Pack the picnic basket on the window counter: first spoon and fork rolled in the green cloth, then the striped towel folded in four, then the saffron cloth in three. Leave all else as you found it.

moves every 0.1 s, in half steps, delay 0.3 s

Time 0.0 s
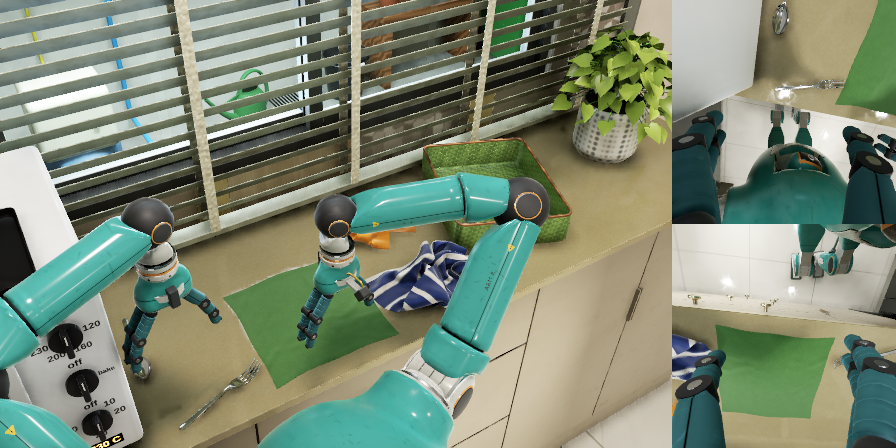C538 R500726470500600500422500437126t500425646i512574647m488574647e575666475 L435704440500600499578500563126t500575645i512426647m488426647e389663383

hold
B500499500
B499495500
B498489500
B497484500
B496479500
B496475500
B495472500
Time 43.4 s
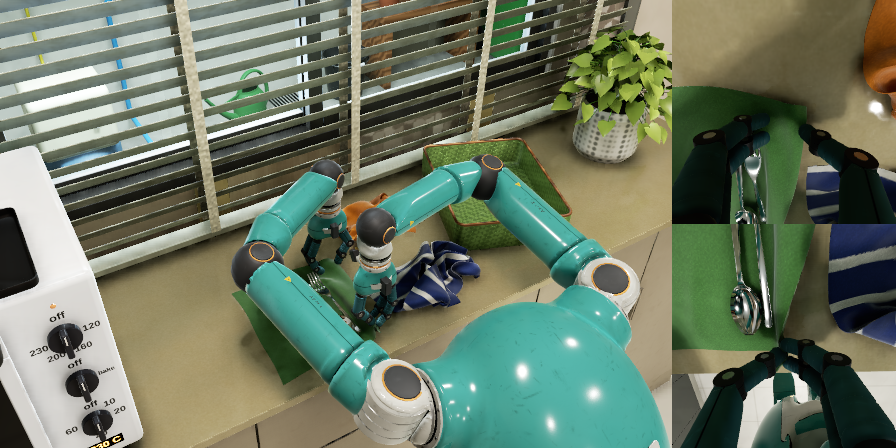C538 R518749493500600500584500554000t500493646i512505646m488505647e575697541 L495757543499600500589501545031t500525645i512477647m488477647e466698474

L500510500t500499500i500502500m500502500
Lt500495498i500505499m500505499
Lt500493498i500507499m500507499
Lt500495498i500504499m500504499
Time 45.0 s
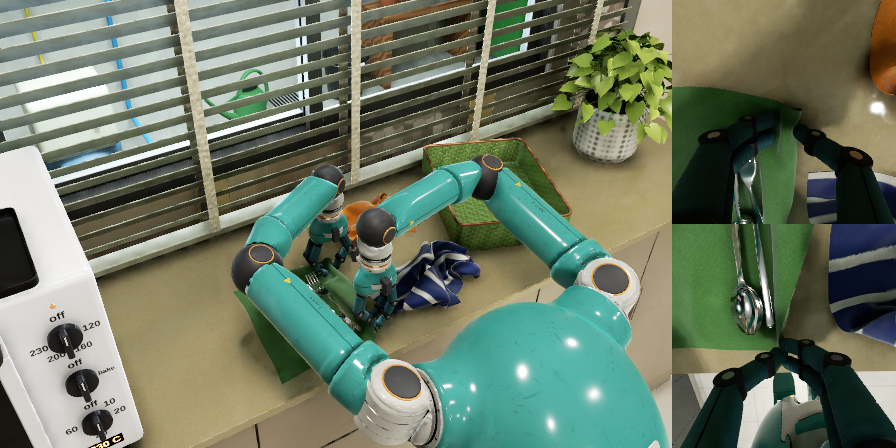C538 R518749493500600500584500554000t500493646i512505646m488505647e575697541 L495759543499600500589501545018t500519644i512483645m488483645e465699475

Lt500496499i500504500m500504500
Lt500497499
Lt500497500i500502500m500503500
Lt500497500i500502500
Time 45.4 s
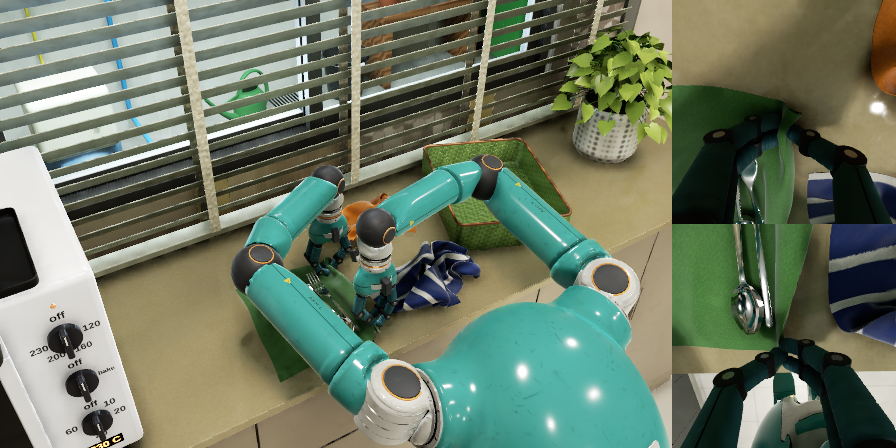C538 R518749493500600500584500554000t500493646i512505646m488505647e575697541 L495760543499600500589501545005t500511642i512489644m488489644e465699475

Li500502500m500502500
Lt500497499i500503500m500503500
hold
Lt500497499
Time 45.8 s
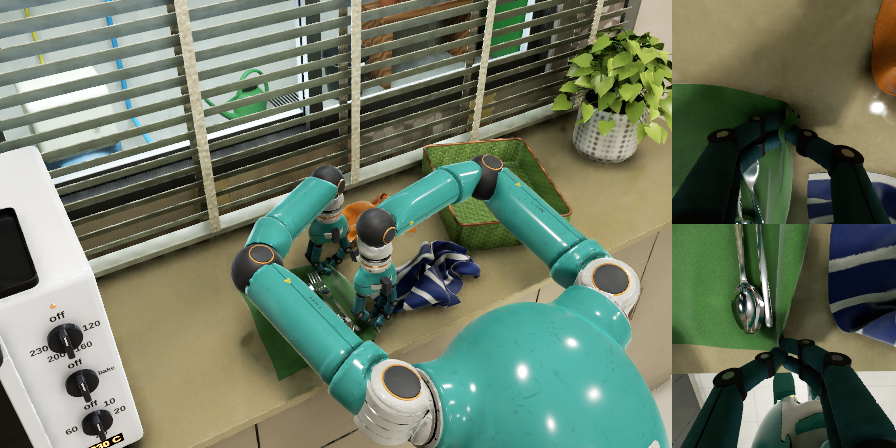C538 R518749493500600500584500554000t500493646i512505646m488505647e575697541 L495760543499600500589501545000t500508642i512492644m488492644e465699475

Lt500496499i500503500m500503500
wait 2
L500504500i500504499m500504499
Lt500495498
L500502500
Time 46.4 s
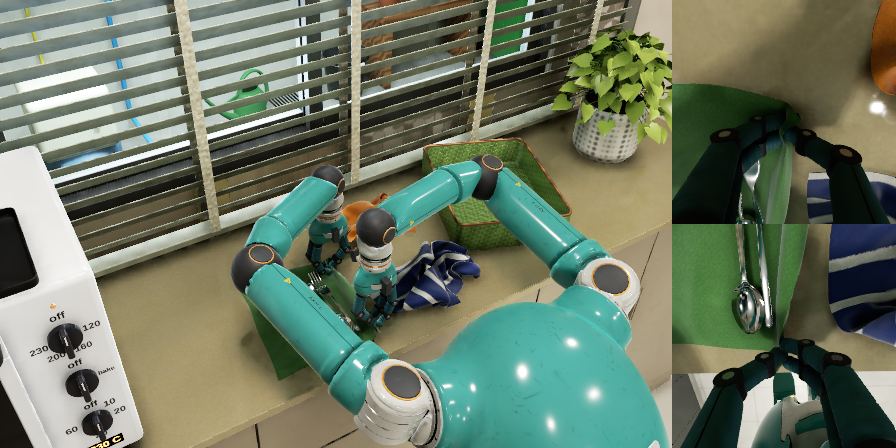C538 R518749493500600500584500554000t500493646i512505646m488505647e575697541 L495759543499600500589501545000t500508643i512493644m488493644e465699475

hold
L500500500m500504499
L497494500
L494486499
L488476497500498500500i500505498
L481468492502494499500t500495498m500504498
L481470492500492497500
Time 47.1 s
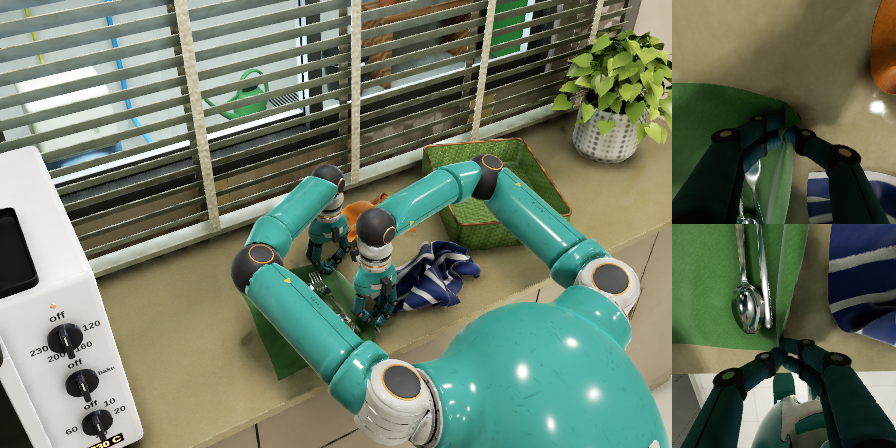C538 R518749493500600500584500554000t500493646i512505646m488505647e575697541 L495759543499600500589501545000t500507643i512493645m488494645e465699475

L484478492499494498500
L489488496500496500500
L496494501
hold
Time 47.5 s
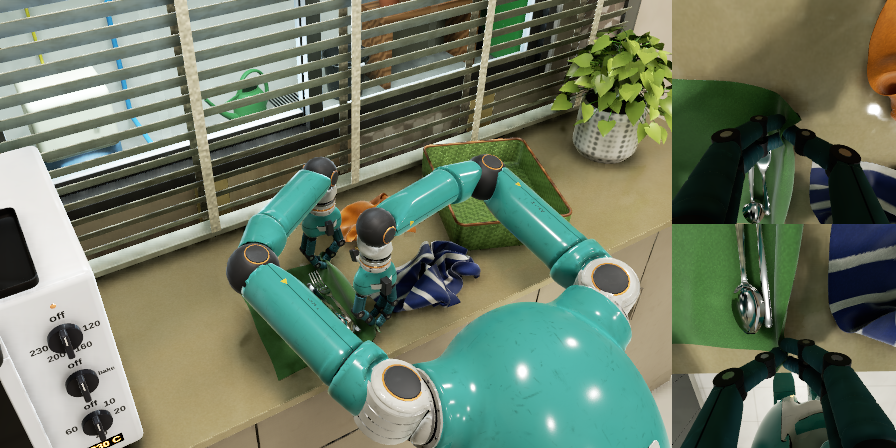C538 R518749493500600500584500554000t500493645i512505646m488505647e575697541 L491753542500600500587500548000t500507643i512493645m488494645e464697472

L500500500
hold
hold
R491498495500502500500 L491496495
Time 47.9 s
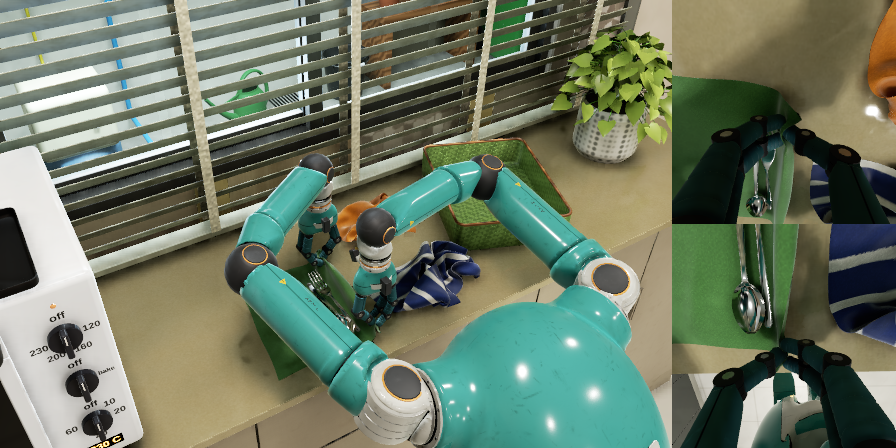C538 R518749493500600500584500554000t500493646i512505646m488505647e575697541 L490751542500600500587500550000t500507643i512493645m488494645e463696471

R479498489500504500500 L479494489
R467500480500504500500 L465496481
R459506476500504500500 L458500475m500504499
R461514479500504500500t500506497i500498498m500497498 L462510477t500499500i500500499m500499500
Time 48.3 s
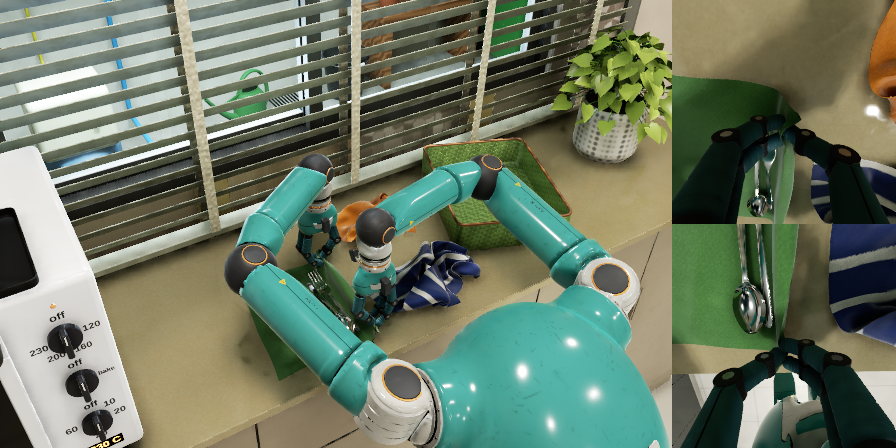C538 R518749493500600500584500554000t500493645i512505646m488505647e575697541 L489751541500600500587500550000t500507643i512493645m488494645e463696471

R472520484t500494499i500508499m500507499 L472520484t500508502i500492501m500492501
R485516491t500486500i500514500m500514500 L484518492t500513503i500487502m500487502
R495510496t500484501i500515501m500515501 L492510496t500514502i500488502m500487501
R497506500t500489501i500511501m500511501
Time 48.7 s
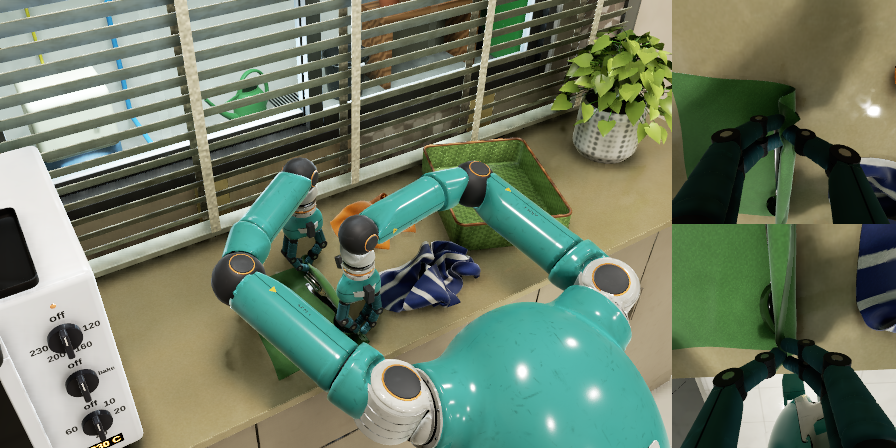C538 R510751488501600500586499551000t500493645i512505646m488506647e568698535 L481751536501600500587499550000t500507643i512493645m488494645e458697465

Rm500505500 L500502500t500504500m500496500
Ri500501500m500501500
hold
hold
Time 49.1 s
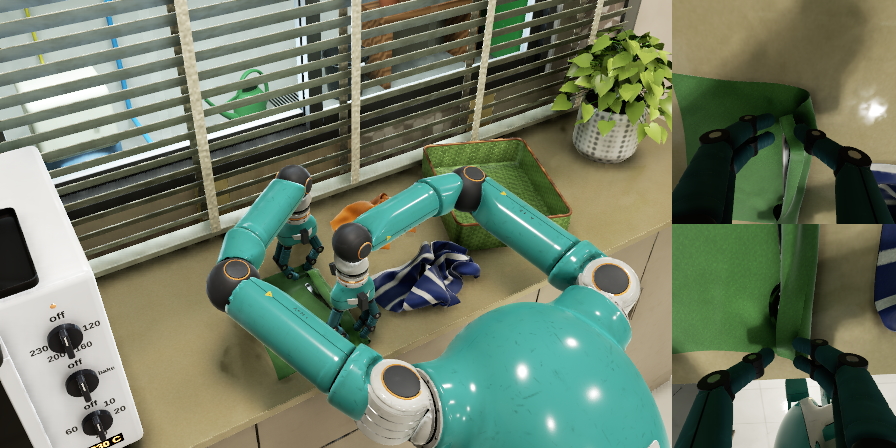C538 R507753487501600500586499551022t500479646i512519646m488519647e566699534 L479754535500600500587500550022t500521645i512481647m488481646e456698464

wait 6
L502498499
hold
hold
hold
hold
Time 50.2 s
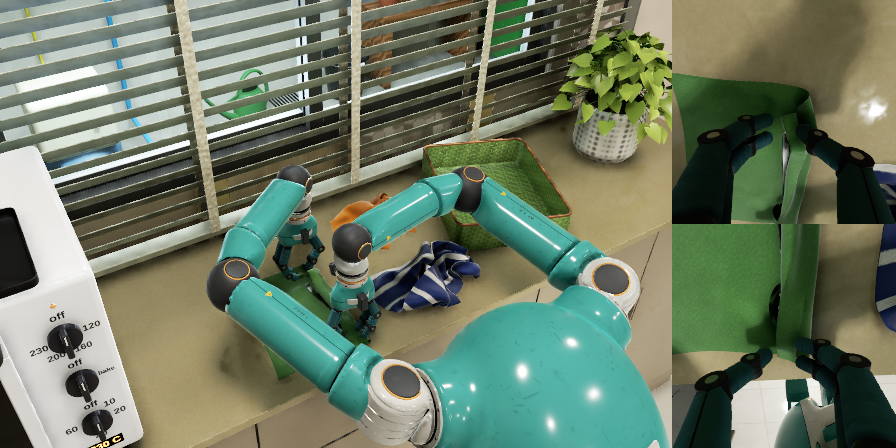C538 R507753487500600500586500551024t500479646i512520646m488520647e566699534 L479754535500600500587500550024t500522645i512480647m488480646e456698464

R500488500 L498488501
R499474498 L497474500e504482495
R491460495 L492462496
R480456490500502500500t500497500i500503500m500503500 L482456493t500502500i500497500m500497500
R460468481500504500500 L465468487500504500500
R440488471500506500500 L445488482500506500500t500502500
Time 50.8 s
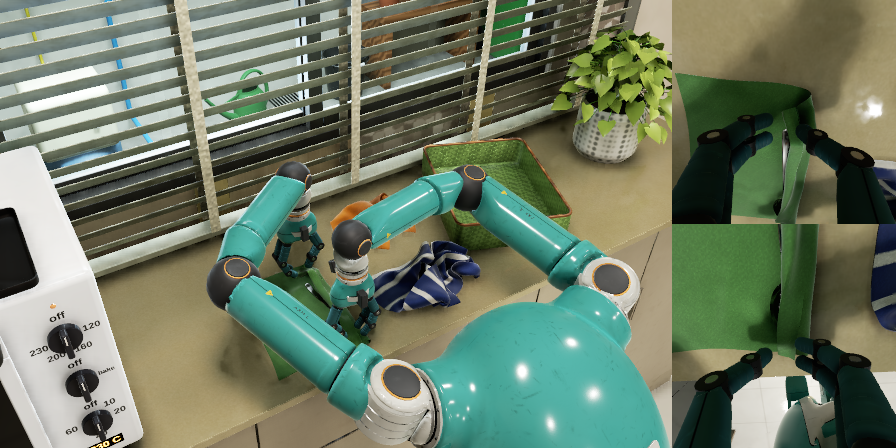C538 R507750487500600500586500551024t500479646i512520646m488520647e566698533 L479751535501600500587499550024t500522645i512480647m488480646e457696463

R425502465500506500500 L432504477500506500500
R418512462500506500500 L426510473500508500500
R418514462501508502500 L428514475500508500500
R425512465501508502500 L434512477500506500500e485504474
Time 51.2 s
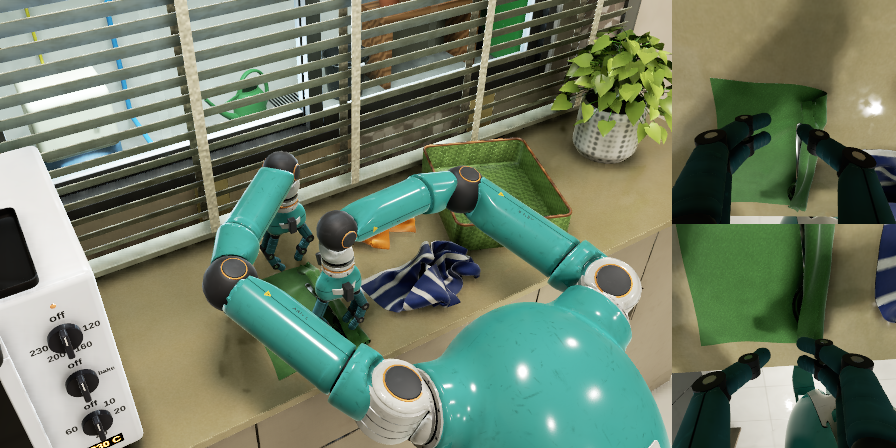C538 R499744483501600500588500548029t500476646i512522646m488523647e560694525 L471744533501600500588500548028t500523645i512478647m488478646e455694460

R445508474 L451510482
R465506484500502503500 L469506489500504503500
R482504493 L485504497
R493502498 L494500499500500500500
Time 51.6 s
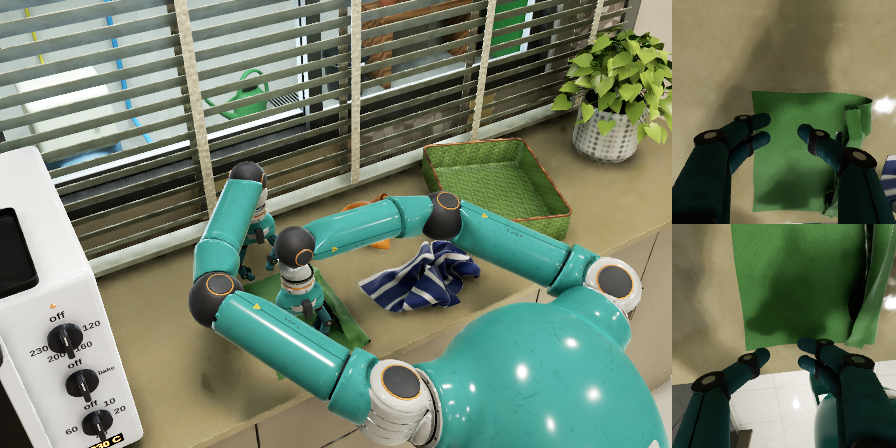C538 R481746474501600500590499543030t500476646i512523646m488523647e548697506 L456747527501600500590499543029t500524645i512477647m488477646e451696453

hold
hold
R497508502500502500500 L501510502500498500500
R494520505 L502520503500496500500
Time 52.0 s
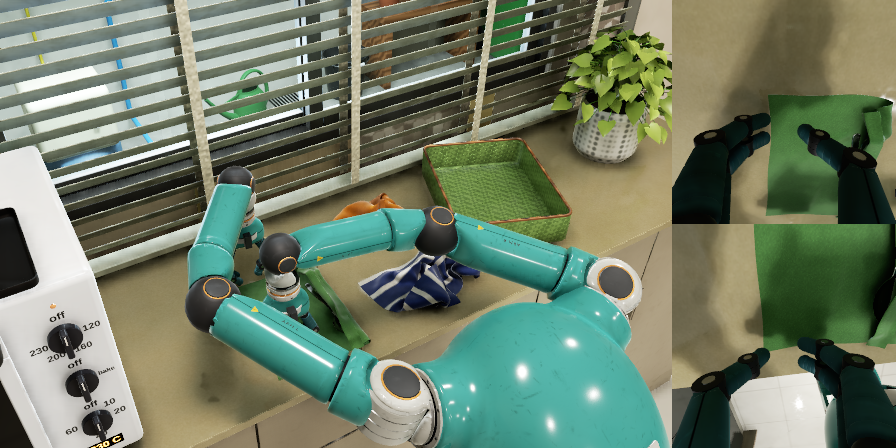C538 R476747472501600500590500543030t500476646i512523646m488523647e546698499 L451748526500600500591500542029t500524645i512477647m488477646e450697451

R492532506500504500500 L501530504500494500500
R491538505 L501538504500492500500
R492536503 L501538504500494500500
R497532502500502500500 L502532503
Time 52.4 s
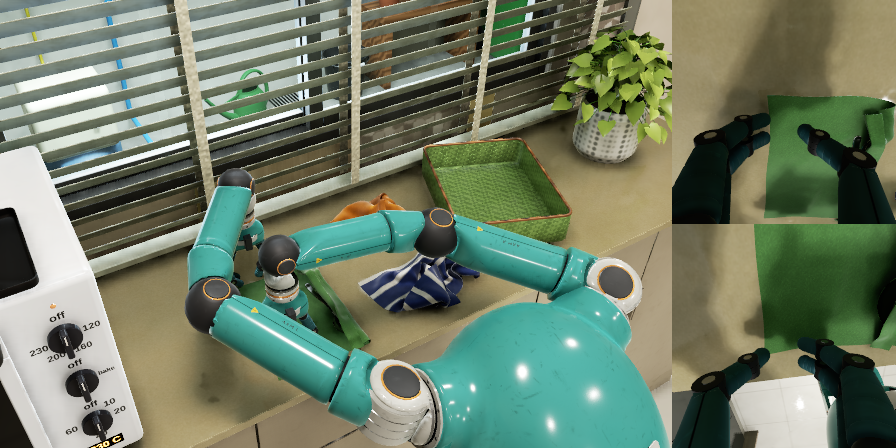C538 R476749473500600500591500542030t500476646i512523646m488523647e545699499 L451750526501600500590500543029t500524645i512477647m488477646e449697451

R500522503 L501522502500498500500
R500514500 L500514500
hold
hold
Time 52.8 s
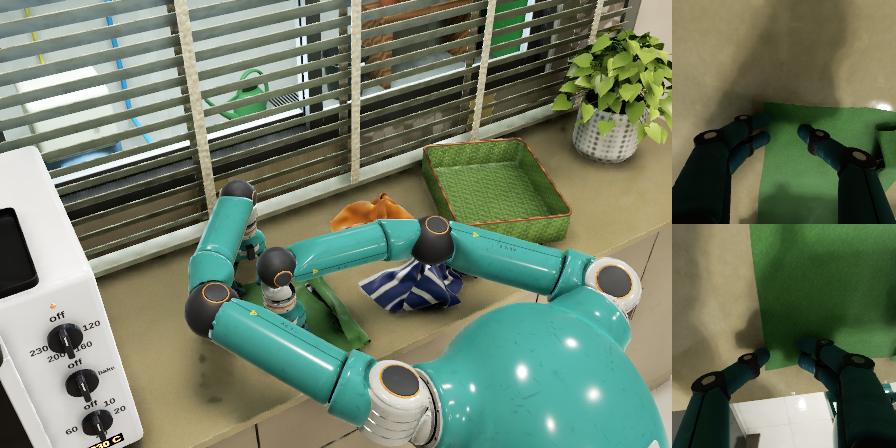C538 R474757473501600500592500540030t500476646i512523646m488523647e544704499 L452758527501600500588500547029t500524645i512477647m488477646e449701452

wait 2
L500506500
Rt500501500i500501501 L500508500i500499500m500499501
R500506500
Rt500505500i500496500m500495500 Lt500495500i500504500m500504500
Ri500495500
Rt500505500
Rt500506500i500496500m500495500 Lt500496500i500504500m500504500
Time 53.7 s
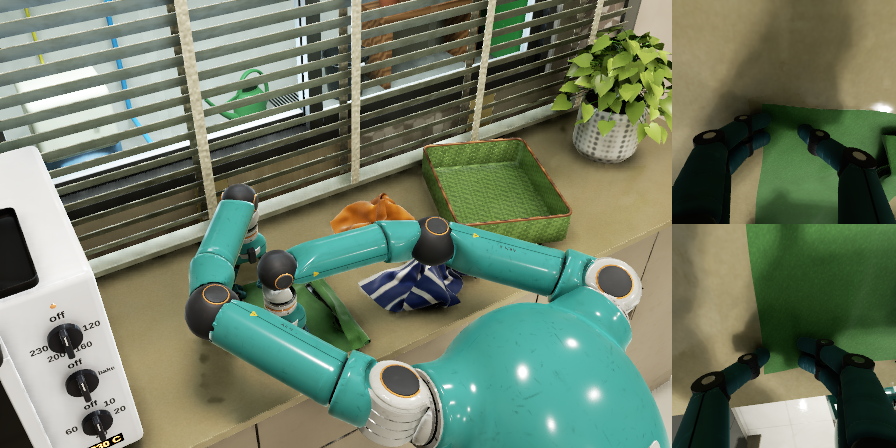C538 R474758473500600500592500540030t500476646i512523646m488523646e544704499 L452759527500600500588500547029t500524645i512477646m488477646e449701452

R500506500i500495500m500496500 Lt500496501i500504501m500503501
R500506500502500499500t500506499m500495500 L497508500m500503501
Rt500507499i500495500m500495500 Lt500496501i500504501m500503501
Ri500495500m500495500 L499510498t500495500i500505500m500504500
